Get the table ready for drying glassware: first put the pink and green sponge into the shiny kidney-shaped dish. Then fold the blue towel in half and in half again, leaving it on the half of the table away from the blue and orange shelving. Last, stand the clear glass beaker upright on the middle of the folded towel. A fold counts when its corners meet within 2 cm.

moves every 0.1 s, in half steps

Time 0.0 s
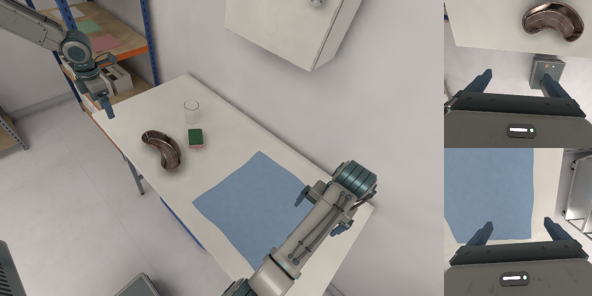C551 R580655315500600500571500429110e521634255 L405638400500600500571500429110e340526369

R500498496 L498496496
hold
L498496501502500499500
R499498498 L496494506
L493490512504502498500
L488488521505502497500
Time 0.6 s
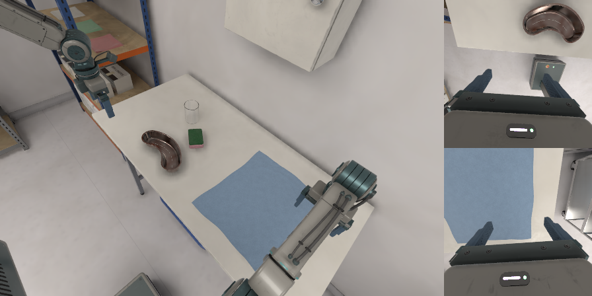C551 R580656315500600500571500429110e521634255 L404637401501600501570500429110e339527368

L484486528508502494500
L481484534508502494500
L477482540510504493500
L473480546513504494500
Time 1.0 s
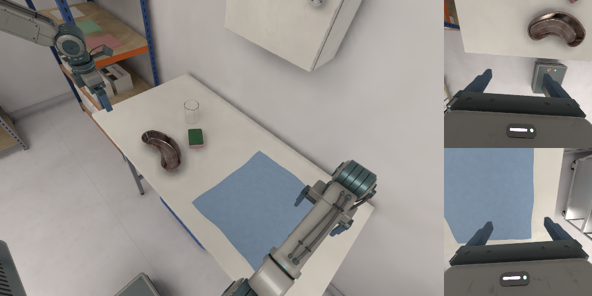C551 R580656315500600500571500429110e521634255 L401635407504600505569501428110e331533367

L472482551513502494500
L468484553514502493500
L465486557514502493500
L463490558514502493500
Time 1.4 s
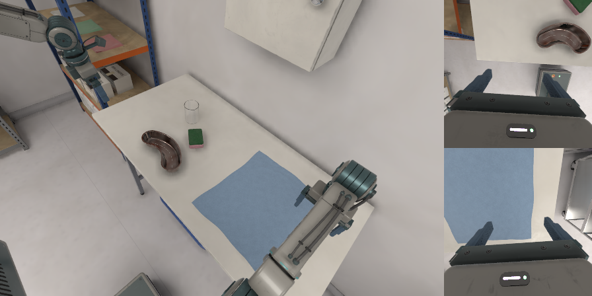C551 R580656315500600500571500429110e521634255 L396633417509599513568504427110e320544364

L462496558514502493500
L461502557514500493500
L462508554514500493500
L465514552513500496500e477622484
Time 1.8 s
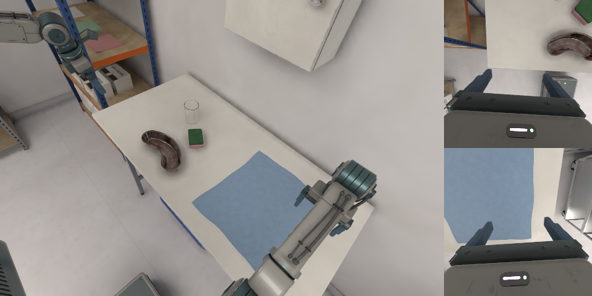C551 R580656315500600500571500429110e521634255 L390633428513597521568507427110e312563361

L472524547512500497500e490620489
L481530543509498496500
L491538537507498497500
L503544534505500496500
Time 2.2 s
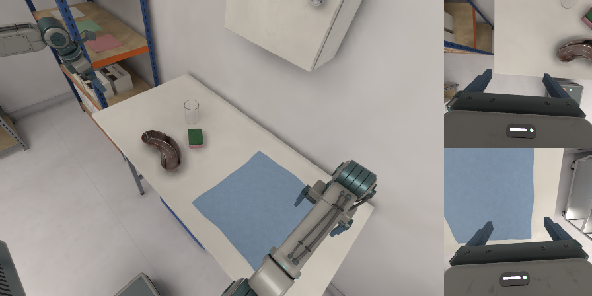C551 R580656315500600500571500429110e521634255 L386639437516595527568509428110e311584360

L518550529
L535554523501502497500
L555554518499504498500
L572554512496506497500
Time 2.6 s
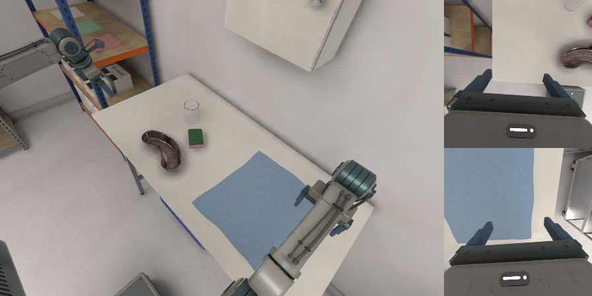C551 R580655315500600500571500429110e521634255 L391648442518595527567508427110e322609360

L589550504495508498500
L603544497493510499500
L616536488491512500500
L627526483491516500500
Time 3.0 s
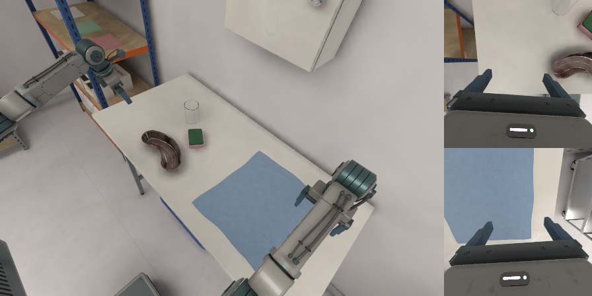C551 R580656315500600500571500429110e521634255 L408657443520596521563504422110e344628361

L637518476491518500500
L642508472490518503500
L645498464490520503500
L643486460491522504500
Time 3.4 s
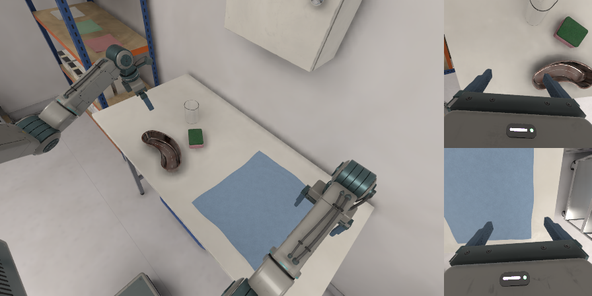C551 R580656315500600500571500429110e520635255 L432660439521597513554499416110e371636362

L639480457494524505500
L631474454495524507500
L620472453495524509500
L609470454498524510500
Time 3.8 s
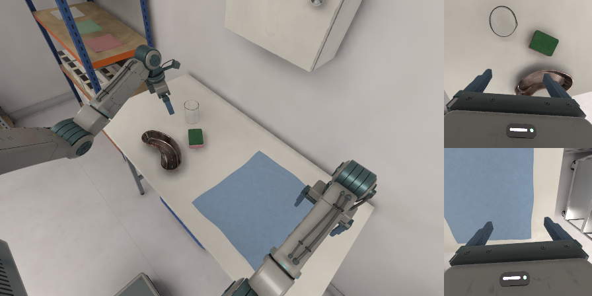C551 R580656315500600500571500429110e520635255 L456657432519598506541497409110e396636361

L598470455498526510500
L588470457499524512500
L577470461499522512500
L564472462501520511500
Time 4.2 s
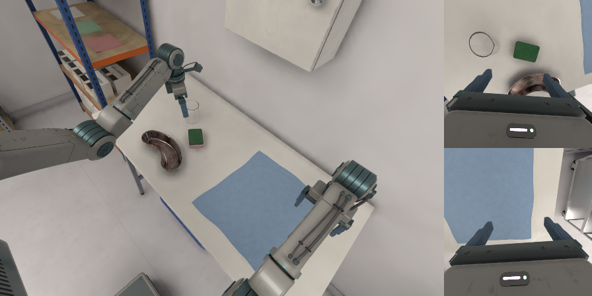C551 R580656315500600500571500429110e520635255 L472652425513599502527499404110e414632358

L553474468500518509500
L542476473501514506500
L532480478501512506500
L521486483500508504500
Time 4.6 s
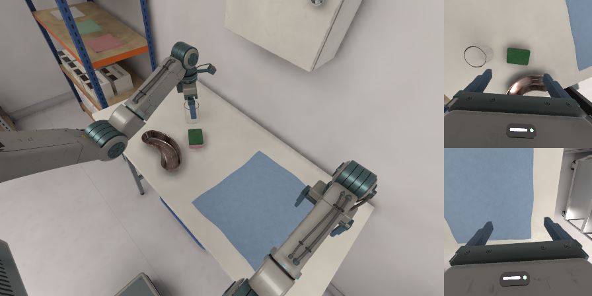C551 R580656315500600500571500429110e520635255 L481648421508600501518500402110e423629356

hold
L502494495
hold
L499496498
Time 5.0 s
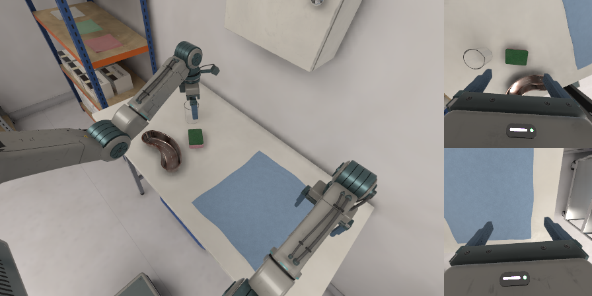C551 R580656315500600500571500429110e520635255 L482648420507600501516500401110e425628355

hold
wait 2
L498496496
L497494495
hold
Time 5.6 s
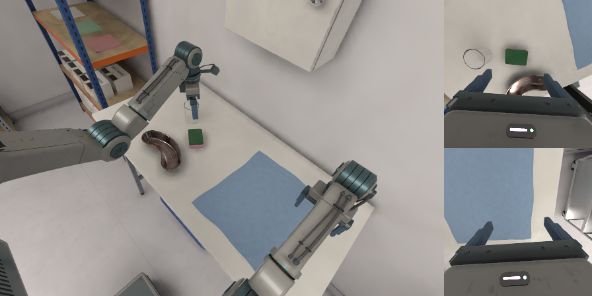C551 R580656315500600500571500429110e520635255 L483647420507600501516500401110e425629355

hold
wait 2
R499504498 L496502497
R498516496e503514501 L497516499e503514501
R498534496e503532501 L497534499e503532501
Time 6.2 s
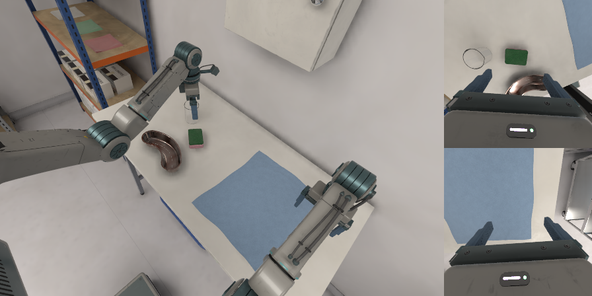C551 R580657315500600500571500429110e520635255 L482648419507600501516500401110e425629355

R498552496e503548501 L499552498e503546501
R500560500e501552502 L499560498e502552499
R500558500e501550502 L501556497e502552499
R499552498e501550502 L499552498e504550500
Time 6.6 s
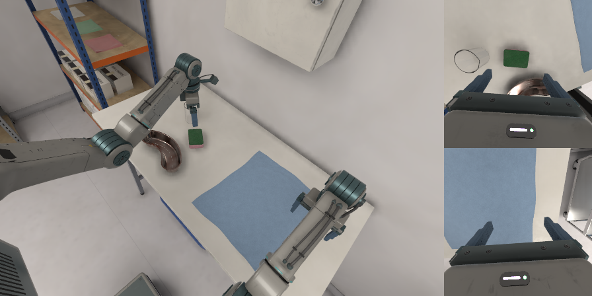C551 R580667315500600500571500429110e520645255 L482659420507600501516500401110e424639355

R498548496e503548501 L498548496e504548500
R498546496e503548501 L498546496e503546501
R498546496e504546503 L498546496e503546501
R499546498e504546503 L499544498e505546502
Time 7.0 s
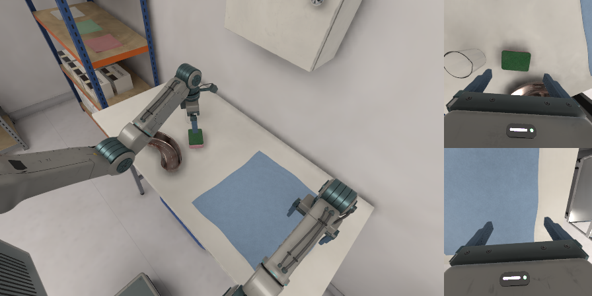C551 R580676315500600500571500429110e520654255 L482667419507600501516500401110e425648355

R499538498e504544505 L499538498e506544504
R499522498e504530505 L499522498e506528504
hold
hold
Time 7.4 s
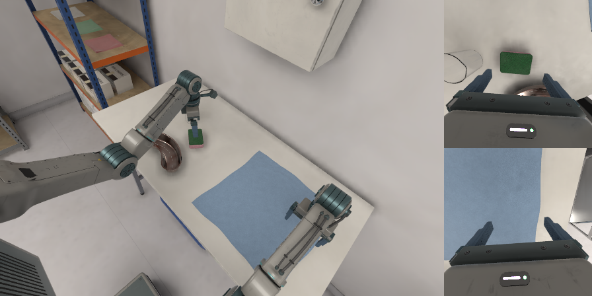C551 R580681315500600500571500429110e521660255 L483673420507600501516500401110e425654355

hold
hold
hold
L499526503
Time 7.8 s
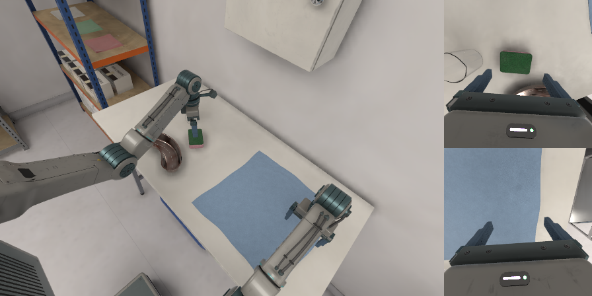C551 R580681314500600500571500429110e520660255 L482673419507600501516500401110e425654355

L500554504
L499576507
L499580507500502500500
L500572504
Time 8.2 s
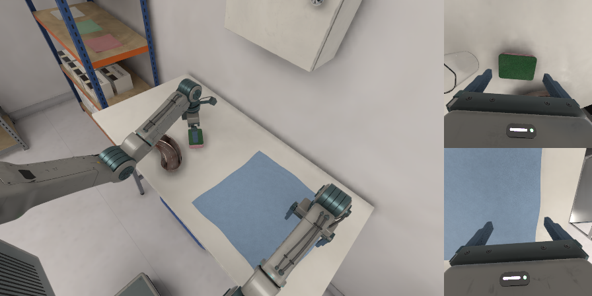C551 R580681315500600500571500429110e521660255 L482684421507600501516500401110e423657354

L503566501
L504558498
L504550498
L502532499
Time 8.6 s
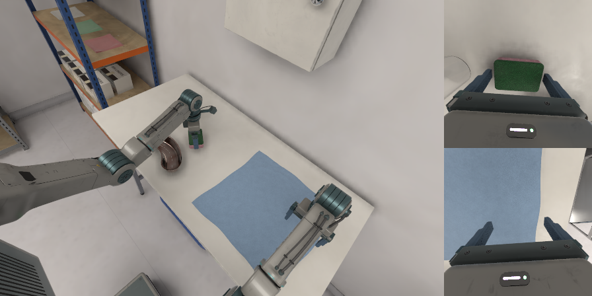C551 R580681315500600500571500429110e521660255 L483695421507600501515500401110e423659352

L499514498
hold
L498496496502500499474
hold
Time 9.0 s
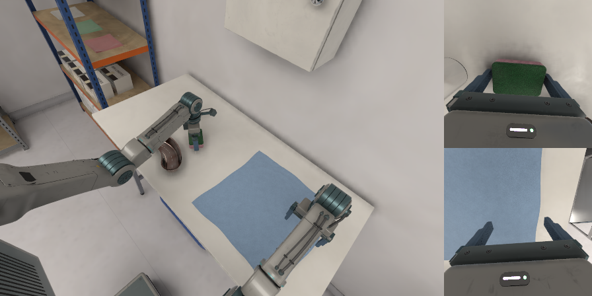C551 R580681315500600500571500429110e521660255 L483697421507600501515500401110e423660352

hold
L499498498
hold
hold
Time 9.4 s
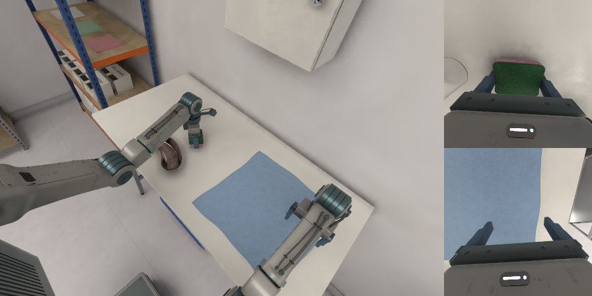C551 R580681315500600500571500429110e521660255 L483697421507600501515500401085e423660352

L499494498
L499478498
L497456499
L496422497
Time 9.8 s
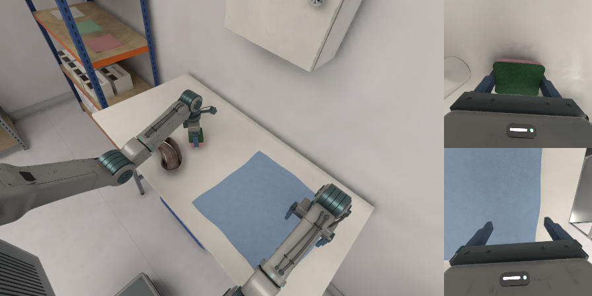C551 R580681315500600500571500429110e521660255 L483693421507600501515500401086e423659352

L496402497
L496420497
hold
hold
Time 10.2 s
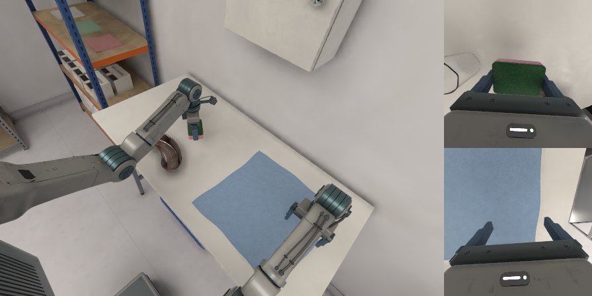C551 R580681314500600500571500429110e521660255 L483682421507600501515500401093e424656354

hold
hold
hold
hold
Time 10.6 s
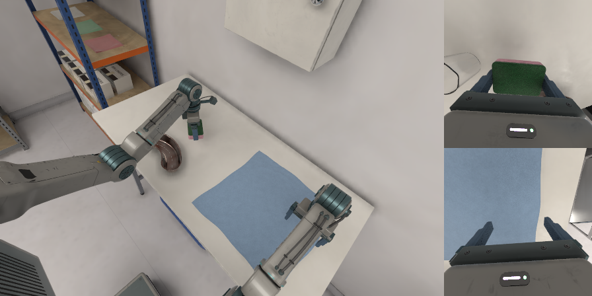C551 R580681315500600500571500429110e521660255 L483682421507600501515500401095e424656354

L479494484502490495500
L459492471502478490500
L441492460504468485500
L431490453504464480500
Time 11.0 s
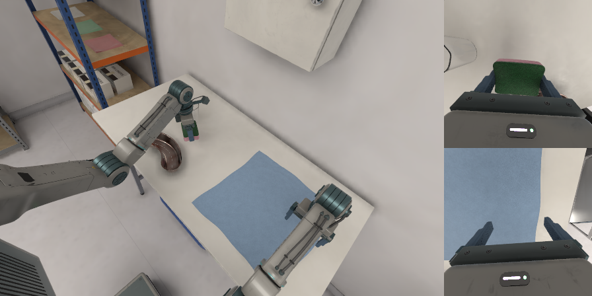C551 R580681315500600500571500429110e521660255 L476681417513599505528501404085e417663352

L426490452506462480500
L425490450508460480500
R499498498 L426490452508460480500
L428496452509462482500
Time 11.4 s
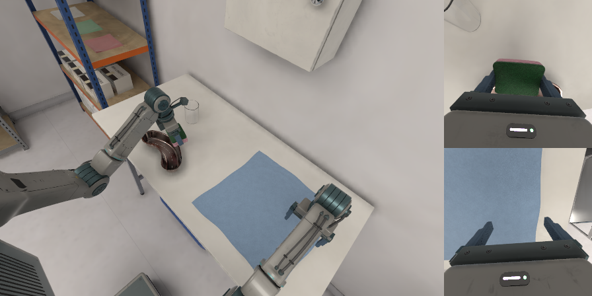C551 R580681315500600500571500429110e521660255 L463680408523596514551501414085e398674347

L435516458508466485500
L448538465507472488500
L466554476
L485556487503492496500
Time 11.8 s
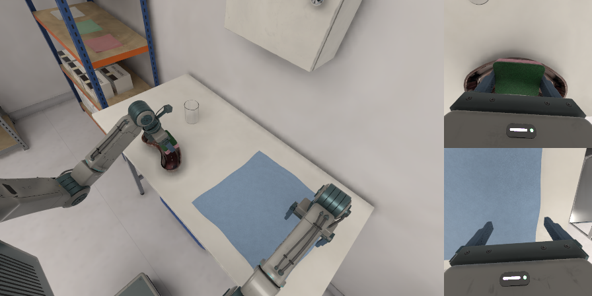C551 R580681315500600500571500429110e521660255 L455686403526594522563500422085e382680341

L496554495
L499546498500500500524
L499530498
hold
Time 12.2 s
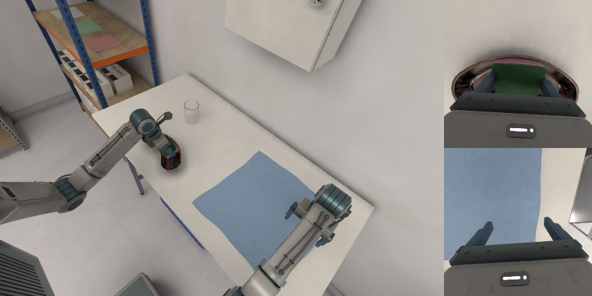C551 R580681315500600500571500429110e521660255 L454694403527594522563500423085e379683337

hold
hold
hold
hold
hold
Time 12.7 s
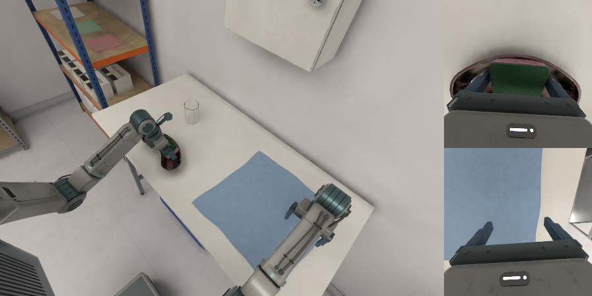C551 R580681315500600500571500429110e521660255 L454694403526594522563500423109e379683337

hold
R503500496506488495494 L495462494
R507502497513478489487 L493428490
R511504495517468485500 L505404482502510499500
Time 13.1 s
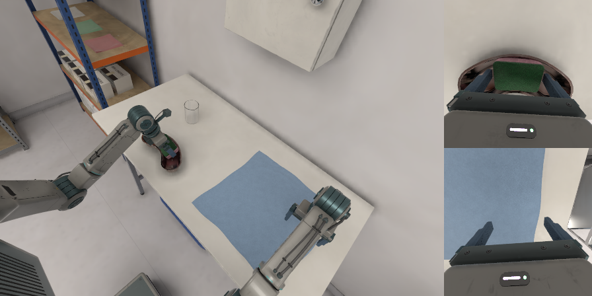C551 R581682315503600504576500435110e520662254 L454687402527594522563500422109e379682339

R513504494519464484480 L521408474503522496500
R513504496520460486500 L546436471506532495500
R513506496521458488492 L565470473511538495500
R512504497520458490500 L577496472513542494500
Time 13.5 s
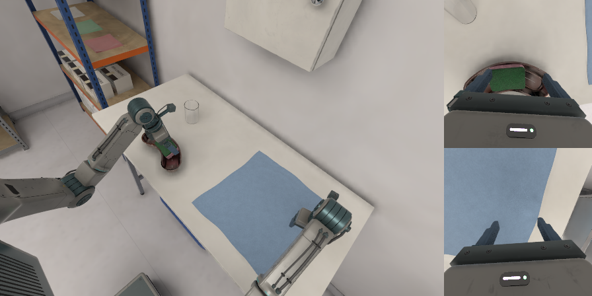C551 R583683314509598518589500455082e519667248 L462678398533592520547502412109e386680341

R511506495518458491493 L580506473514544491500
R509504496519458493500 L580508473511546490500
R507504497520458495492 L577508472506546490475
R507502497521458497500 L576508472502546490500
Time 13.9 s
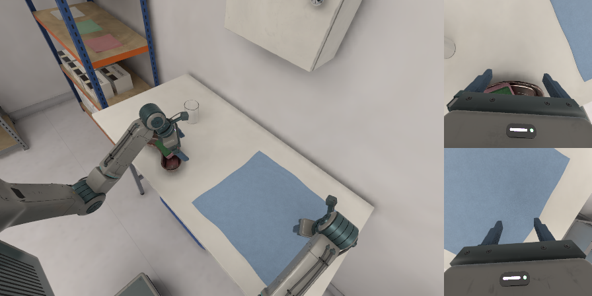C551 R585684314506595531598500480067e521669241 L476679393543589514521506402109e396682336

R507502497521458497493 L575508471499546489460
R506504495519458498500 L573508472497544490460
R505504496520458499493 L572508470497544490460
R505504496521458501500 L569506469496546491460
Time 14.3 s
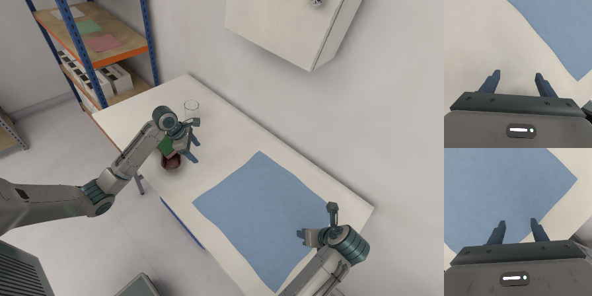C551 R586685314498590543600500505053e524670235 L489681389550587500494504400064e405681334

R505502496523458502492 L569506469496546491460
R504502494522458505500 L569506469496546491476
R502500495522458505493 L569508469496544491500
R502502495520458506500 L569506469496546491500
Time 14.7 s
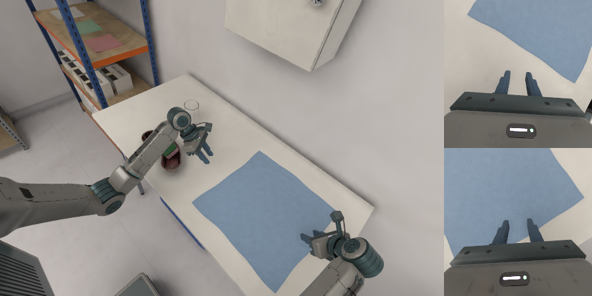C551 R587686313483584552595500531038e529668230 L502683383552584483467502406032e415677334

R501502493519458507494 L569508469496546491500
R501500493517460507500 L570506471496546491500
R501500493515466508500 L568508470494544492500
R499500494510478506500 L566506471494544492500
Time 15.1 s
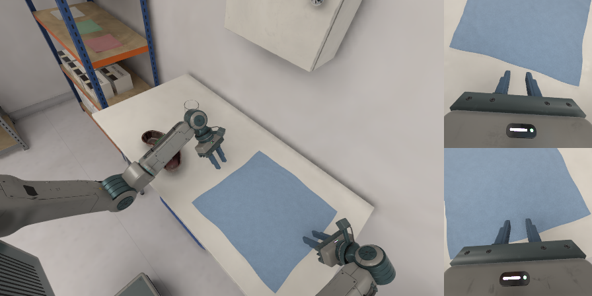C551 R588687312467577554586500552032e534664229 L515685378549580466442501419032e426671336

L563506470492544493500
L558504472493542495500
L549504477494536496500
L532502484496524497500
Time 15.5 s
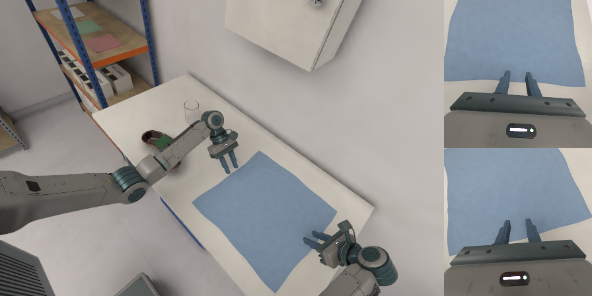C551 R588687312465576554584501554032e535663229 L525687374541577452424500435032e437661338

hold
hold
hold
hold
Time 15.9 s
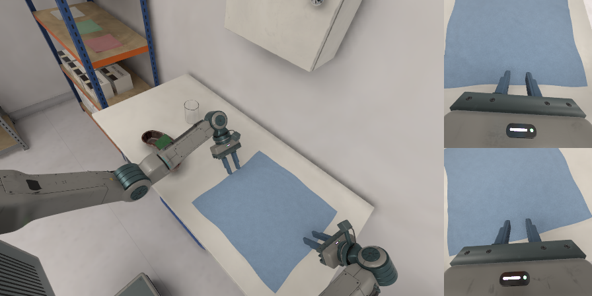C551 R588687312465576554584501554032e535663229 L526687373540577450422500437032e439659339

hold
R498496501
R497494499
R496494500 L496498500
hold
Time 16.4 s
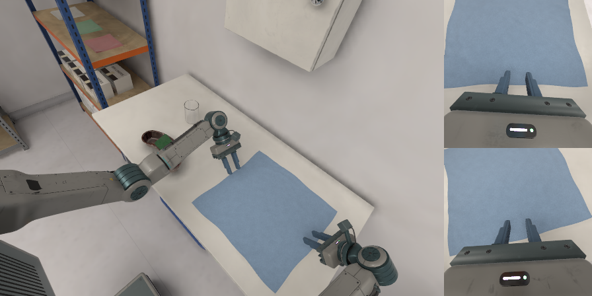C551 R588687312465576554584501554032e535663229 L526687374540577450422500437032e439659339

hold
hold
hold
R504514494 L501514497
R510532489 L504532494
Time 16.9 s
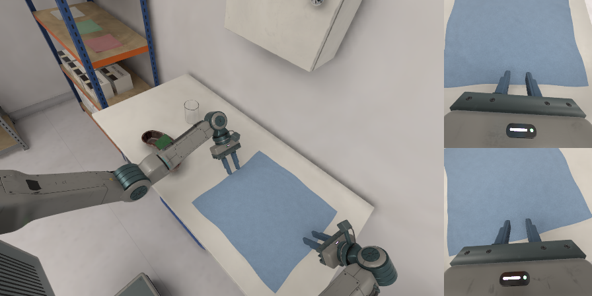C551 R588688311465576554584501554032e535663229 L526688374540577450422500437032e439659339

R513542485 L504542494
R509540487 L504540494
R505536491 L501534497
R500530496 L499528498
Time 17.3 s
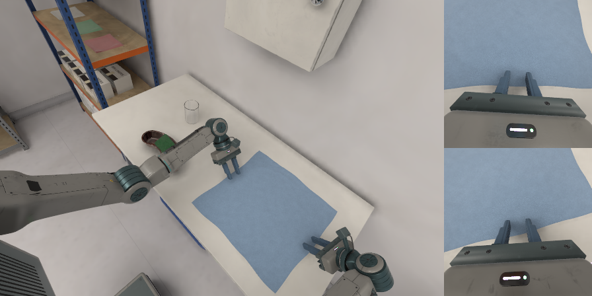C551 R590695309465576554584501554032e535663228 L527696373540577450422500437032e439660338

R497518499 L496518500
R498506501499500498468 L497508499500500500468
R495504503 L498504496
R494504505 L502504495
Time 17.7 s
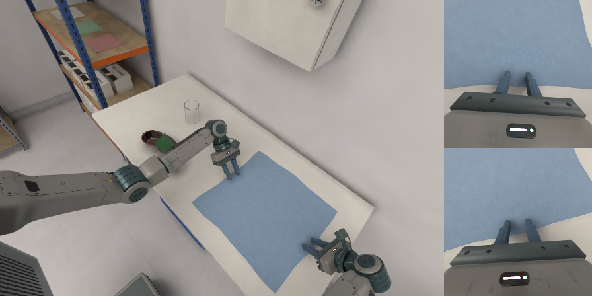C551 R590697309465577554584500554031e535664228 L527697372541577450422500437032e439659338

hold
L503504496
R496502502
hold
hold
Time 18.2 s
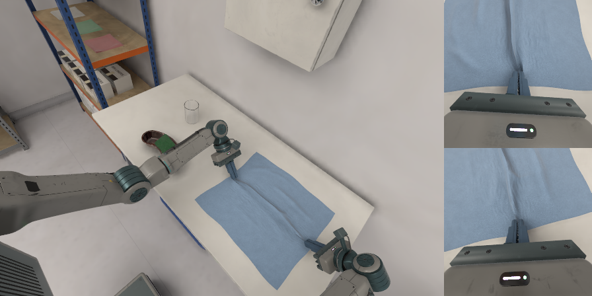C551 R589697310465577554584500554002e534664229 L528697372541577450422500437002e439659338

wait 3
R496492502 L497494499
R496478502 L497480499
R496452502 L497454499
R497434499 L497436499
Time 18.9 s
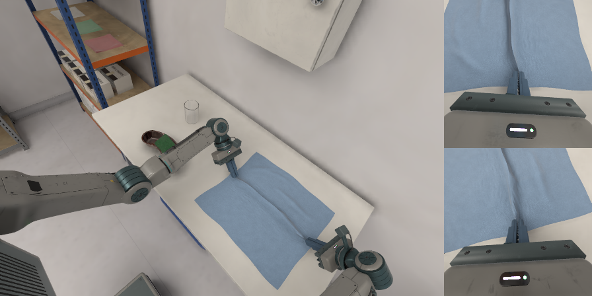C551 R589693310465577554584501554002e535664229 L528693372540577450422500437002e439660337

R496444497 L496444497
hold
L497490499
L498498501
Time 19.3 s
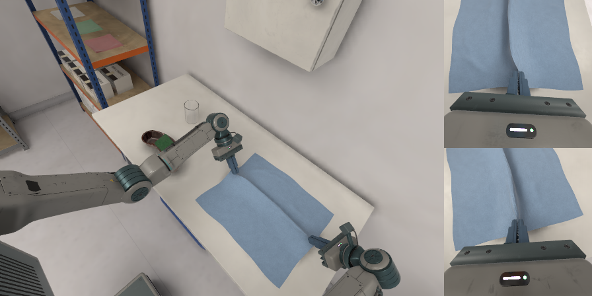C551 R589687310465577554584500554002e536662229 L528687372540577450422500437002e440659338

hold
hold
hold
R498462505502500499500 L495464503
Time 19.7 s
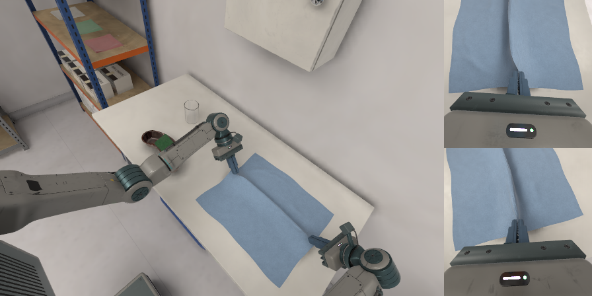C551 R589687310465577554584500554002e536662229 L528687372540577450422500437002e440659338

R500428513501500497500 L495430507500498500500
R503394525502500495500 L493394512500494500500
R501380535503500492500 L487380515500492500500
R502376550504500489500 L484378521500490500500
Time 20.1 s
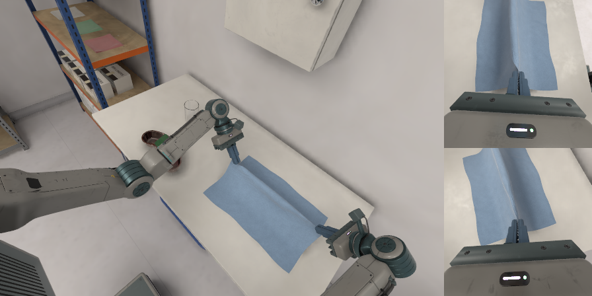C551 R590670315468577555584497554002e538658232 L527670374542577452425500434002e441656340

R504382567506500488500 L478384528500486500500
R507398588507502483500 L472400538500480500500
R507414603510502480500 L465414543500476500500
R507432616513502476500 L462432550501474502500
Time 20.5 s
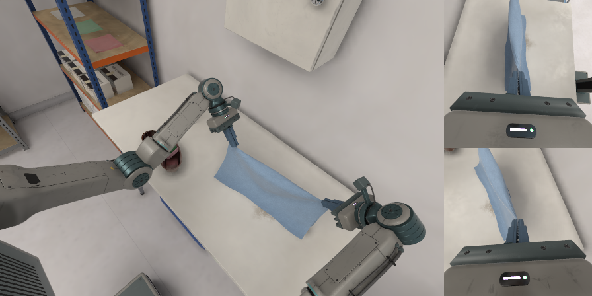C551 R592653330475577559584486553002e540648245 L522653381547577458433500426002e439652346

R506442624515502475500 L460444550501472502500
R506456628515502475500 L460458550501470502500
R505466631516502472500 L462468550501470502500
R503476634516502474500 L464478549501470502500
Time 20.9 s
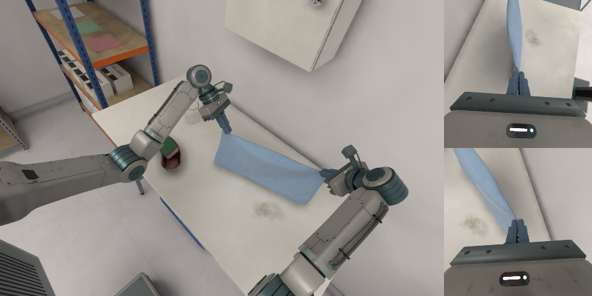C551 R593646353487575565581470551002e537637258 L516646390553578467447500415002e434651351

R500486629516500474500 L464486544501470502500
R494498598514496482500 L461498521500472500500
R486514553508490489500 L459510489502476499500
R479530484499482503500 L460530444501484497500
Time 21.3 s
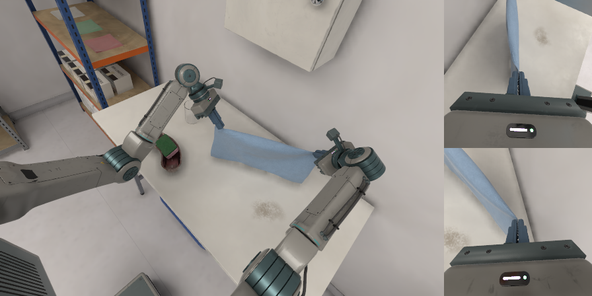C551 R592647369491571570575459551002e534627268 L509647393558578476462500408002e428655352

R472546429491474513500 L463544409499492498500
R471560394485470520500 L468558391498498496500
R471568390483468524500 L471568390
R470578392482468522500 L471578394498502496500
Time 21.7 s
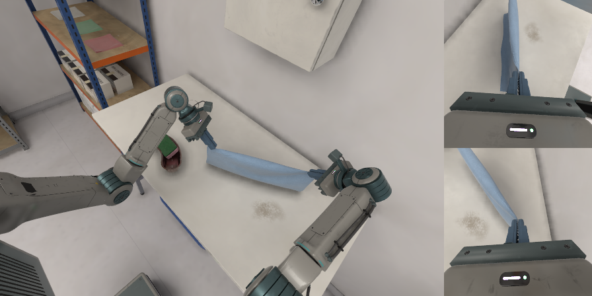C551 R587657353472575560569472567002e536634262 L503658375560577478464501407002e421670340

R468582398482470522500 L469582399496500497500
R469586399483472519500 L471586403496500497500
R470586401484474517500 L471586403498500496500
R471584403487476515500 L472584405
